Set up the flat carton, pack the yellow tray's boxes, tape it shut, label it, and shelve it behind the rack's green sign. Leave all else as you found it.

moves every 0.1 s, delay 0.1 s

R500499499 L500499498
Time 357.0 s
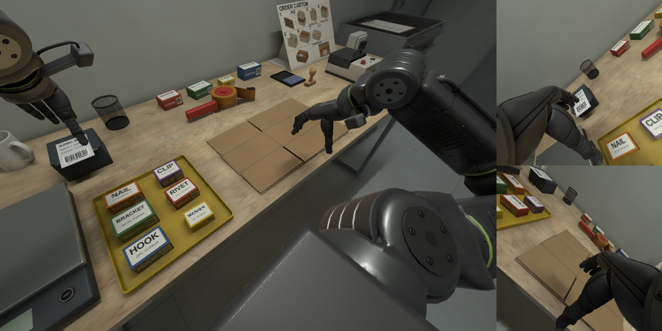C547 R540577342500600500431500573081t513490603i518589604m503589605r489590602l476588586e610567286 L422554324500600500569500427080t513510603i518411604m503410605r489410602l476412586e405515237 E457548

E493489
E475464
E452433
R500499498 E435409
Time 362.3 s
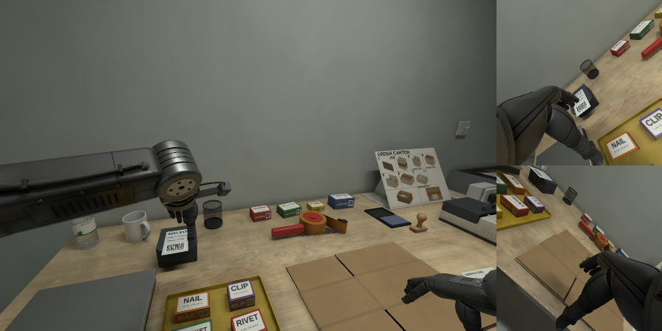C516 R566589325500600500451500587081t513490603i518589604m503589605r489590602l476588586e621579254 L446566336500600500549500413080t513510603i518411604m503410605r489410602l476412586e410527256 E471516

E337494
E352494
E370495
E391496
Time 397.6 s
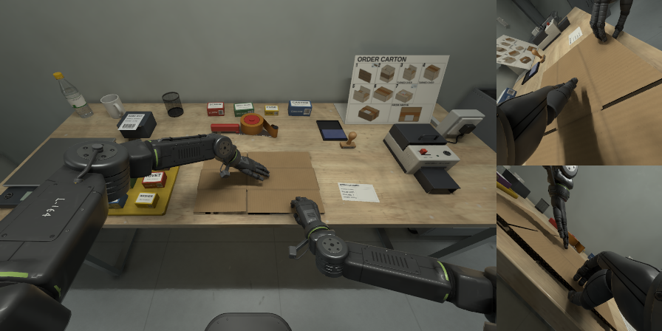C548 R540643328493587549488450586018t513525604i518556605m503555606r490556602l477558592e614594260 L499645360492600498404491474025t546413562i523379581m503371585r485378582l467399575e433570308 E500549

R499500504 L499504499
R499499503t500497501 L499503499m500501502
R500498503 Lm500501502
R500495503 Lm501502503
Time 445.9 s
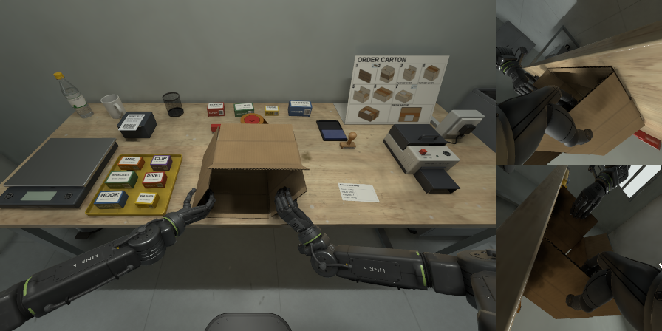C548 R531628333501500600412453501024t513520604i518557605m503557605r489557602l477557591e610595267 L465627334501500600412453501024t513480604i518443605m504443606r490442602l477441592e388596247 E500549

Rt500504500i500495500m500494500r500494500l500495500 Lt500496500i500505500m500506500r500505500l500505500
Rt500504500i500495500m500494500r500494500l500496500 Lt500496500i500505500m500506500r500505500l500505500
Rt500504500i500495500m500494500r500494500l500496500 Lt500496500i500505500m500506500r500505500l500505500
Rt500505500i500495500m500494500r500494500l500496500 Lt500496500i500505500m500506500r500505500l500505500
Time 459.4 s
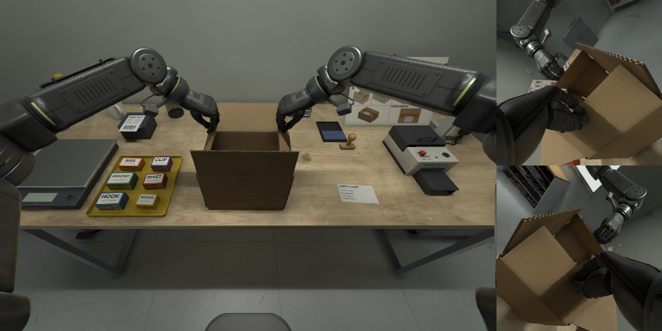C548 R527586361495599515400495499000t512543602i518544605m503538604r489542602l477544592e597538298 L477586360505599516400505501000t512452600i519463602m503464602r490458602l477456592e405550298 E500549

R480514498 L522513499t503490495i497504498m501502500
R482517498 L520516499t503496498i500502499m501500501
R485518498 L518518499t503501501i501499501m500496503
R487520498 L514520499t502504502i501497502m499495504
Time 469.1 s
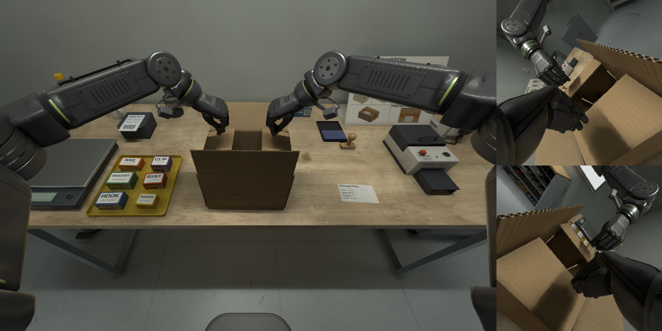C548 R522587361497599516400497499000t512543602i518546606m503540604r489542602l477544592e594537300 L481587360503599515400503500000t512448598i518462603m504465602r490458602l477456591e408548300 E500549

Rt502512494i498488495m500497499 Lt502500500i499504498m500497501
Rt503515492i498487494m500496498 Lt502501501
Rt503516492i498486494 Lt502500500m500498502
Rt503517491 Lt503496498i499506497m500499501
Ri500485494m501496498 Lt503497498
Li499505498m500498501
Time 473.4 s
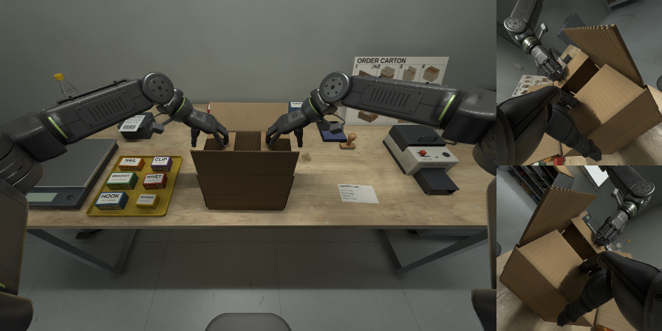C548 R529600358500599512400500500079t512494604i517585605m503586605r490585602l476585587e597542298 L473600358500599512400500500078t513507604i517417606m504414605r490414602l477417588e404554297 E500549

R502521500 L497521497
R504521500i501500500 L496521498i501496498
R506520500 L495520499i501496498
R507517499 L494517499i502496497
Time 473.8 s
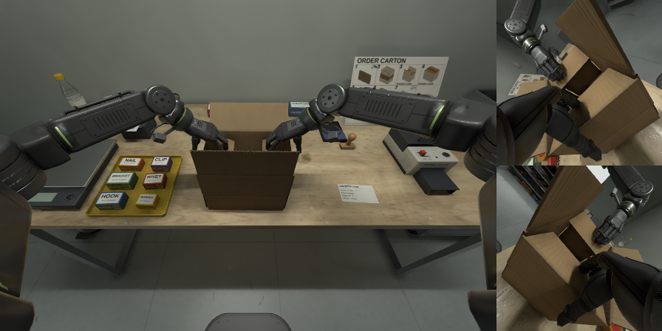C548 R530607359500599512400500500079t512494604i518586605m503585605r490585602l476585587e597546299 L472607358500599512400500500079t513507604i517416606m504414605r490414602l477417588e404558296 E500549

R506513499 L495513499i502496497
R504508499 L496508499i502497497
Ri500498501 Lm500501500
Li499501501
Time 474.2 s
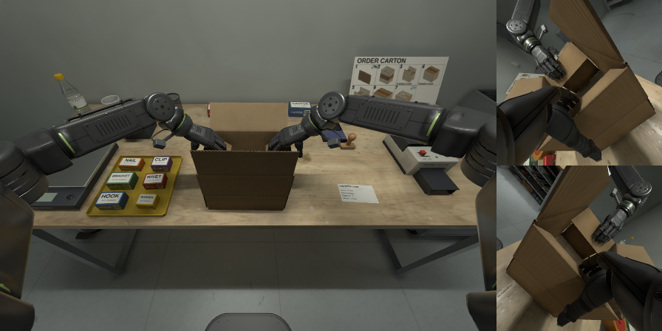C548 R532610359499599512400499500080t512494604i518587605m503585605r490585602l476585587e598548299 L470610358501599512400501500080t513507604i519412603m504414605r490414602l477417588e403560296 E500549

Li499504503
hold
Li499503502m500502501
Ri500497500
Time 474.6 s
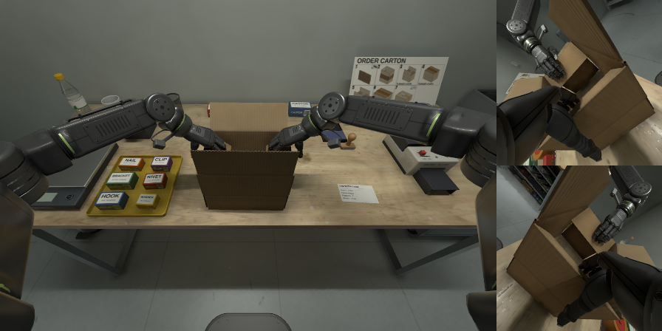C548 R532611359500599512400500500080t512494604i518586605m503585605r490585602l476585587e598549299 L470610358500599512400501500080t513507604i518413605m503414605r490414602l477416588e403560296 E500549

Rt500502500i500501500m500497500r500497500 Lt500497500r500502500l500503501
R500501499t500508500m500491500r500491500l501496502 L500501499t500491500i500499500m500501500r500508500l500508503
R500503499t500512500m500488500r500488500l501493503 L500502499t500488500m500500499r500511500l500511503
R500504499t500511500m500501500r500488500l501492503 L500504499t500489500m500499500r500511500l500513502
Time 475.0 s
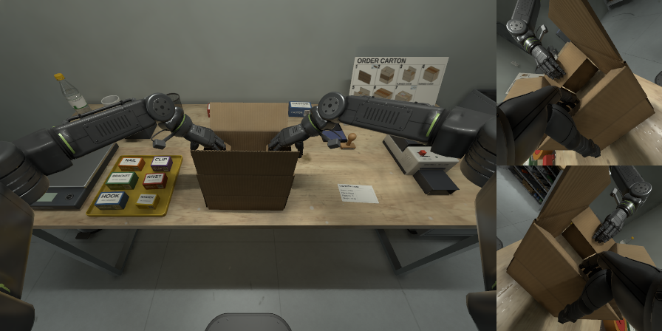C548 R532611359500599512400500500072t513501605i518587605m503582605r490578602l477582589e598549299 L470610358501599512400501500072t513499605i518413605m503415605r490420602l477426592e403560296 E500549

R501505499t500510500m500502500r500488500l500491503e497501502 L500505498t500489500m500499500r500498500l500510500
R501506498t500511500r500501500l500490502 L500506499t500488500r500497500e502500501
R501507498t500503500i500497501m500497500r500505500l500502500 L499507499t500493500i500504501m500505500r500499500l499487497
R501507498t500505499i500494501m500494500r500505500 L499507499t500495499i500505501m500506500r500501500l500487498
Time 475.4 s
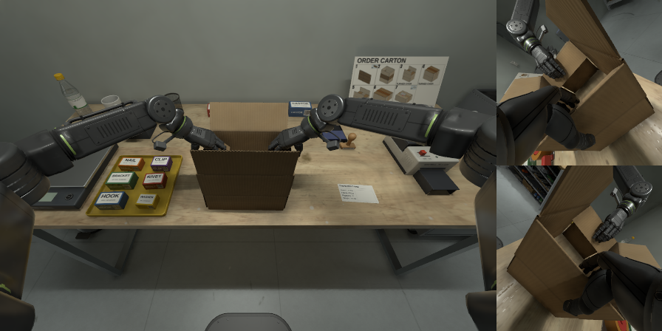C548 R532613359500599512400500500060t513512605i518587605m503583605r490576602l477572592e597549299 L470612358500599512400500500060t513486605i518414605m503414605r490419602l477431592e403560296 E500549

R500508499t500503499m500494500r500501500 L499508499t500497499i500506501m500506500r500501500l500490498
R500506499t500504499m500495500 L500506499t500497499m500505500r500501500l500499500
R500504499t500504499i500496500m500495500l500499501 L500505499t500497500i500502500l500499500
Rt500504500i500496500r500499500l500498501 Li500501499m500503500l500502501
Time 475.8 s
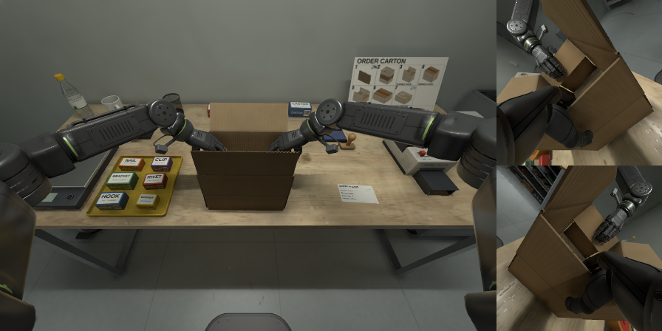C548 R532615359500599512400500500052t513516604i518581606m503578605r490577602l477577591e597550299 L470615358500599512400500500049t513483604i517421607m503421605r490420602l477421590e404561296 E500549

Ri500496500m500496500r500498500 Lt500498500i500501499r500501500l501500500
Rt500503500i500496500m500496500l500497501 Lt500498500i500501499m500502500l500501500
Rt500503500i500496500m500496500 Li500501499r500501500
Ri500496500m500496500r500499500l500497500 Li500500499m500501500r500501500l499499500
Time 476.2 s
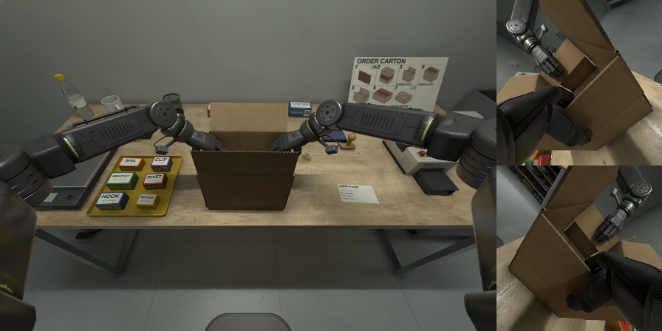C548 R532615359500599512400500500045t513519604i518578606m503575605r490575602l477574592e597550299 L470615358500599512400500500045t513481604i517424608m503423605r490421602l477422591e404561296 E500549

Rt500503500i500496500m500496500r500499500 Lt500499500i500500498m500501500r500501500l500502501
Rm500495500l499498500 Lm500501500r500501500
Ri500496500r500499500 Lr500501500l500501500
Rt500502499i500496500m500495500r500499500l500498500 Lt500498499i500503499m500502500r500501500l500501500
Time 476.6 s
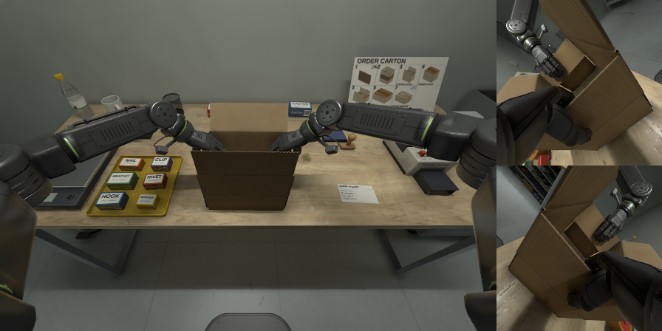C548 R532615359500599512400500500040t513522604i518576605m503573605r490574602l477572592e597550299 L470615358500599512400500500045t513480604i517422606m503423605r490422602l477424591e404561295 E500549

Rl500498500 Lt500497499m500503500r500501500
Rt500502499i500496500r500499500 Li500504500m500504500r500501500l499500500
R500497499t500500501i500498500m500497500l500501500 L500497499t500501500i500503500m500503500l499498499
R500492499t500490502i500501500m500502500r500503500l500505499 L501493499t500510502i501500500m500499500r500499500l499495498
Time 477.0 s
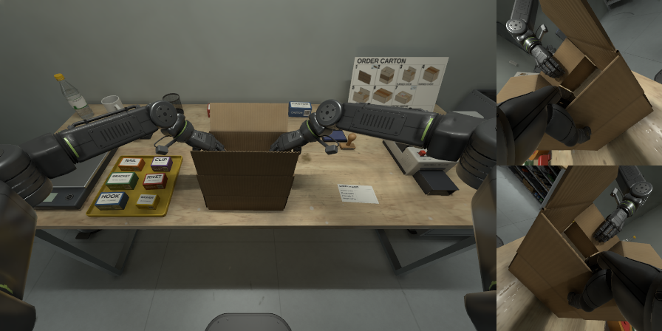C548 R532615359500599512400500500038t513523603i518574605m503572605r490573602l477570592e597550299 L470615358500599512400500500041t513478603i517424605m503424605r490423602l477427592e404561295 E500549

R499486500t500479502i500505500m500507500r500507500l500510498 L502486500t500521502i501496500m500496500r500496500l500494498
R498480500t500477500i500506500m500508500r500508500l500508498 L503479500t500522501m500495500
R498477500i500504500m500507500 L503475500i500497500l499494498
R498475499i500502500l500503499 L502474499m500498500l499496498
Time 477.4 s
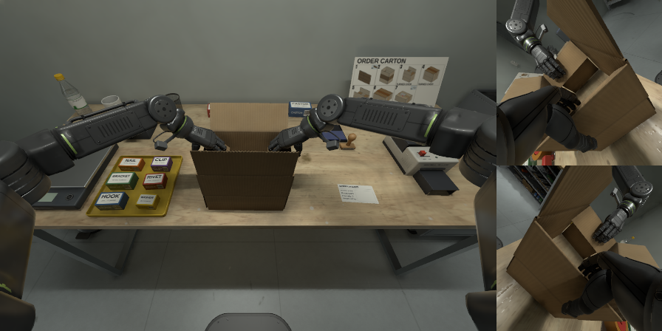C548 R531610359500599512400500500068t513501605i518582605m503581605r490581602l477579590e598548299 L471610358500599512400500500068t513499605i518418605m503419605r490419602l477421590e404559296 E500549

R499474499t500497500 L501474499
R499473498i500498501m500499500e499486499 L500475499m500500501
R499473498 L499475499i499502501m500501500e500487501
R500473497 L497475498
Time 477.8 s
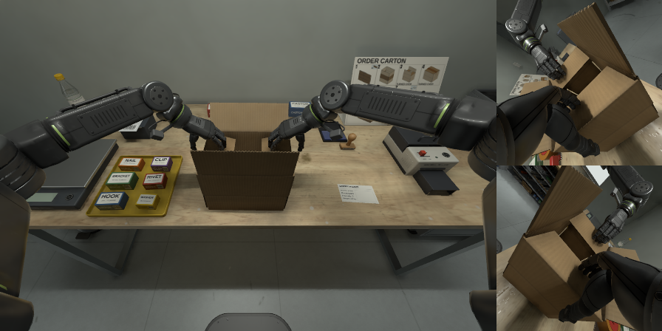C548 R531601359500599512400500500071t513498605i518582605m503582605r490581602l477582589e598543298 L471601358500599512400500500071t513502605i518418605m503418606r490419602l477421590e403555296 E500549

R502474496i500498500 L496474497i500501500
R504473497 L494474497
R505476498 L494476497
R505480499 L495480497
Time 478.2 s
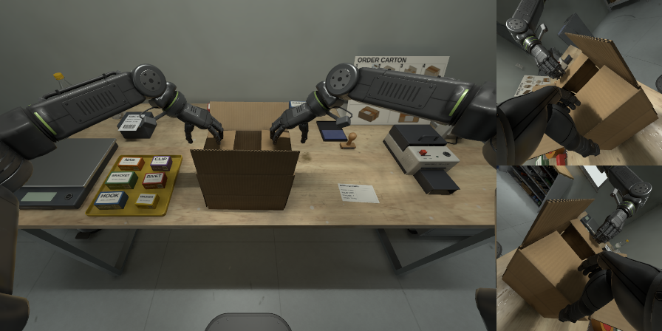C548 R532592358500599512400500500070t513498605i518580605m503581605r490581602l477582589e599539297 L469592358500599512400500500070t513502605i518419605m503419605r490419602l477421590e402551295 E500549

R504486499 L497486498
hold
hold
hold
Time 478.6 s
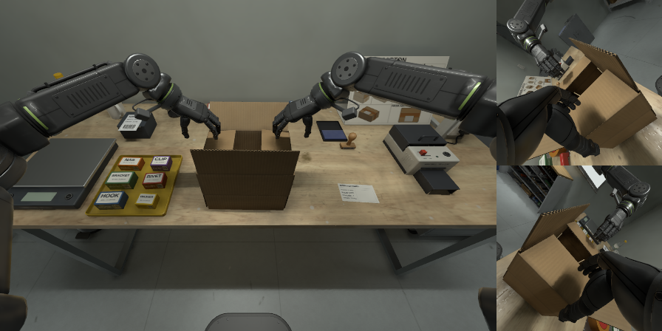C548 R533589358500599512400500500070t513498605i518580605m503581605r490581602l477582589e599538296 L469589358500599512400500500070t513502605i518419605m503419605r490419602l477421590e402549295 E500549

hold
R500497499e497495502 L500497498e501496501
R500490499e497489502 L500491498e501490501
R500481499e498481502 L500481498e502482501
R500473498e498475501 L500473498e502475502
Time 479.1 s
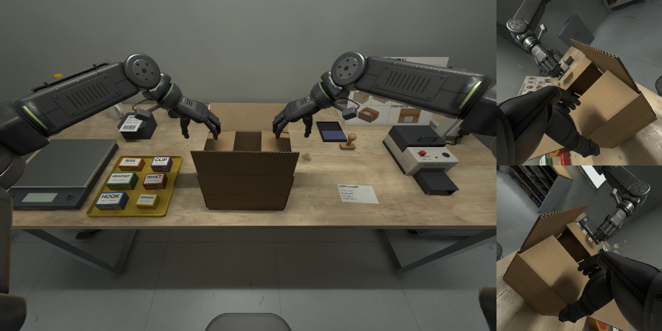C548 R533589358500599512400500500070t513498605i518580605m503581605r490581602l477582589e599537296 L469589357500599512400500500070t513502605i518419605m503419605r490419602l477421590e402549295 E500549

R500468498e498473501 L500467499e502472502
R500469498e498474501 L500469499e502473502
R500473499e498476502 L500473499e502476502
R500480499e498478502 L500481499e502478501
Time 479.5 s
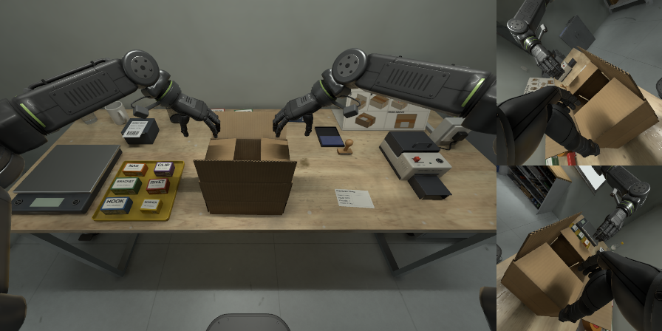C548 R533587358500599512400500500070t513498605i518580605m503581605r490581602l477582589e599537296 L468587358500599512400500500070t513502605i518419605m503419605r490419602l477421590e402549295 E500549

hold
hold
hold
hold
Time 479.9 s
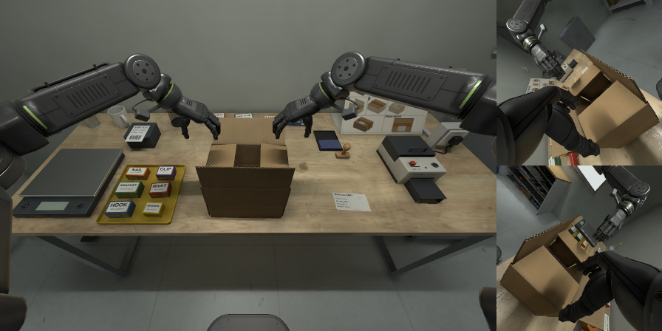C548 R533589358500599512400500500070t513498605i518580605m503581605r490581602l477582589e599537296 L468589358500599512400500500070t513502605i518419605m503419605r490419602l477421590e402549295 E500549

B502500500
B510500500
L501499499 B522500500
B532500500
B536500500
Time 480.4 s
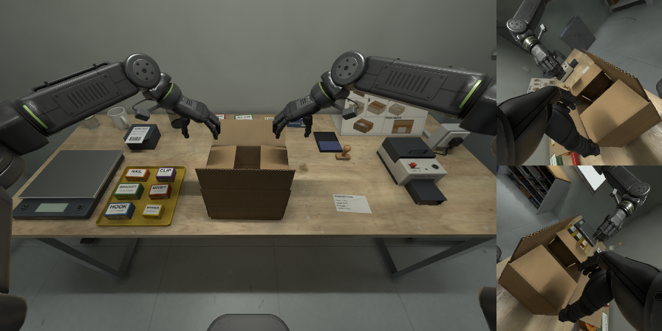C548 R533588360500599512400500500070t513498605i518580605m503581605r490581602l477582589e599538301 L469588359500599512400500500070t513502605i518419605m503419605r490419602l477421590e402549300 E500549

B532500500
B523500500
hold
hold
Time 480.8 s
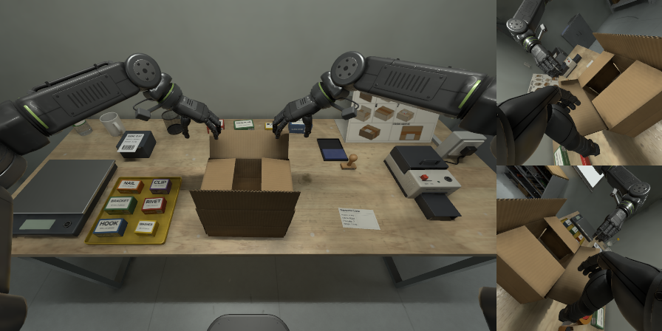C549 R533589357500599511400500500070t513498605i518580605m503581605r490581602l477582589e600536292 L469590356500599511400500500070t513502605i518419605m503419605r490419602l477421590e401548291 E500549

hold
hold
hold
hold
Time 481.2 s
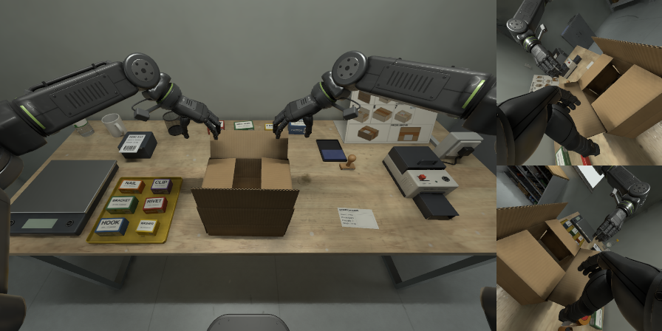C548 R533588359500599512400500500070t513498605i518580605m503581605r490581602l477582589e599537298 L469588358500599512400500500070t513502605i518419605m503419605r490419602l477421590e402549297 E500549

hold
hold
hold
hold
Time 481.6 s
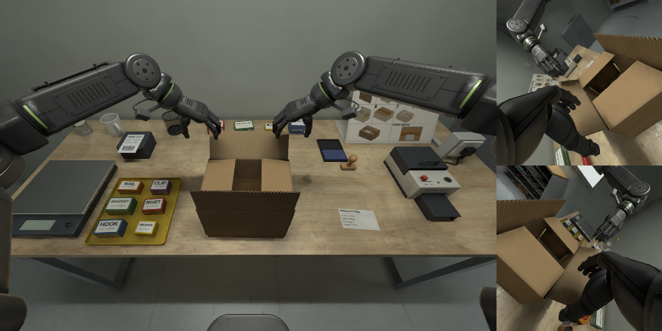C548 R533589358500599512400500500070t513498605i518580605m503581605r490581602l477582589e599537295 L469589357500599511400500500070t513502605i518419605m503419605r490419602l477421590e402549294 E500549

hold
hold
R503497489500500502500t500502500i500497500m500497500r500496500l500497501 L503500503t500497500i500504500m500504500r500504500l500504501
R506493476500500503500t500504500i500495500m500495500r500495500l500496502 L506499505501500499500t500495500i500505500m500505500r500505500l500506501
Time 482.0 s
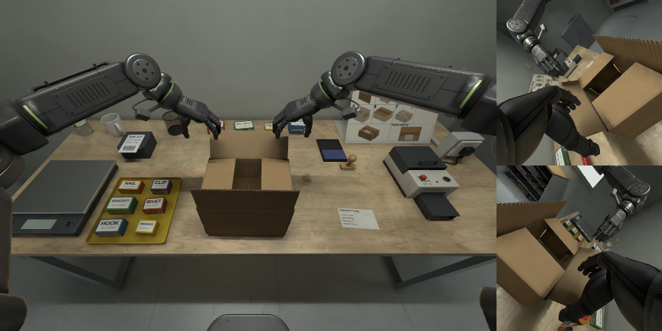C548 R533589358500599512400500500070t513498605i518580605m503581605r490581602l477581589e600537295 L469589358500599512400500500070t513502605i518419605m503419605r490419602l477421590e402549295 E500549

R509490459500499505500m500495500r500495500 L511498509502500499500i500505500m500505500r500505500
R511490449499499507500t500504500i500495500m500495500r500495500l500496502e534501469 L514498512503500499500t500496500i500505500m500505500r500505500l499503500
R510490444499499508500t500504500i500495500m500495500r500495500l500496501 L517498515504500498500t500496500i500505500m500505500r500505500l499500499
R510490443498499509500m500495500r500495500l500496501 L517498517504500498500t500496500i500505500m500505500r500505500l499499499
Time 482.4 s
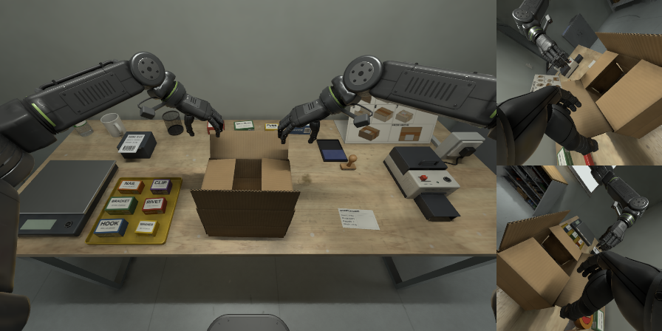C548 R535586346494599512400494499060t513503605i518574605m503575605r490575602l477577591e611537286 L472589361501599513400501500058t513496605i518426605m503425605r490426602l478431593e406549298 E500549

R507490445498499509500t500504500i500495500m500495500r500495500l500495500 L517499517504501498500t500496500i500505500m500505500r500505500l499498498
R505491447498499509500t500504500i500495500m500495500r500495500l500495500 L516500517t500496500i500505500m500505500r500505500
R503494452499499508500i500495500m500495500r500495500l500495500e522508466 L515500516503500498500t500496500i500505500m500505500r500505500
R500497455499499507500t500504500i500495500m500495500r500495500l500495500 L515500516503500498500t500496500i500505500m500505500r500505500l499494499
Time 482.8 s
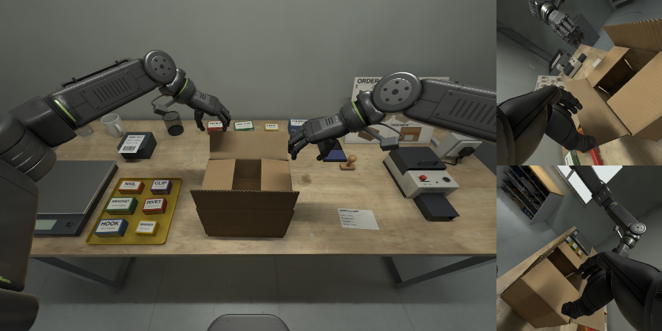C548 R537584329484598511401484499049t513507605i518568605m503569605r490569602l477570592e621541273 L478589368503599517400503501047t513492605i518432605m503432605r490432602l477431592e412551302 E500549

R493500458499499505500t500504500i500495500m500495500r500495500l500495500 L515500517t500496500i500505500m500505500r500505500
R483502460t500504500i500495500m500495500r500495500l500495500 L516501519t500495500i500505500m500505500r500505500l500496500
R471505461t500504500i500495500m500495500r500495500l500495500 L516503520i500505500m500505500r500505500
R462507461t500504500i500495500m500495500r500495500l500495500 L516505520t500496500i500505500m500505500r500505500
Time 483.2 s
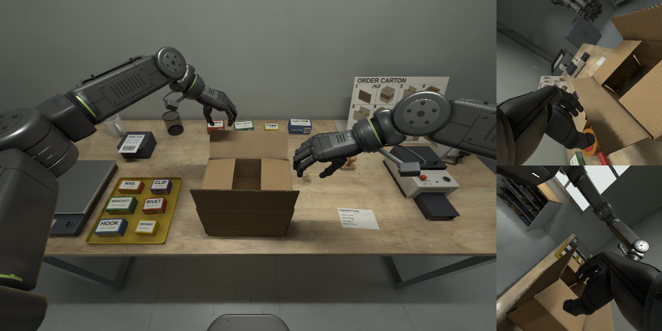C548 R535583316479597510402479498039t513511605i518562605m503563605r490563602l477564592e624541267 L483589374505598519400505501037t513487605i518438605m504438605r490438602l477425591e420551306 E500549

R455509464t500505500i500495500m500495500r500495500l500495500e487487521 L515507519t500496500i500505500m500505500r500505500
R453510468t500505500i500495500m500495500r500495500l500495500 L514507517t500496500i500505500m500505500r500505500
R459510474t500505500i500494500m500495500r500495500l500495500 L511508513t499495500i500505500m500505500r500505500
R468510481t500506500i500494500m500495500r500495500l500495500 L508509509t499495500i500505500m500505500r500505500
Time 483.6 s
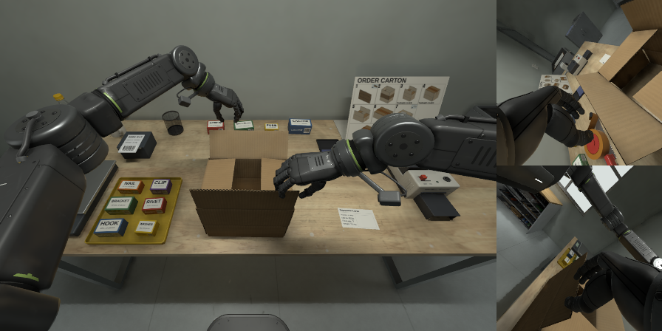C548 R521586305479597510402479498028t513516605i518556605m503557605r490557602l477558592e619537275 L488591381505598518400505501026t513483605i518444605m504444605r490444602l477425592e430552309 E500549

R480512488t500506500i500494500m500495500r500495500l500495500 L504510505t500495500i500505500m500505500r499505500
R490514493t500506500i500494500m500495500r500495500l500495500 L502510503t500495500i500505500m500505500r499505500
R497517497t500506500i500494500m500495500r500495500l500495500e496503507 L500512501t500495500i500505500m500505500r500505500
R500519498t500506500i500494500m500495500r500495500l500495500 L500514499t500495500i500505500m500505500r500505500
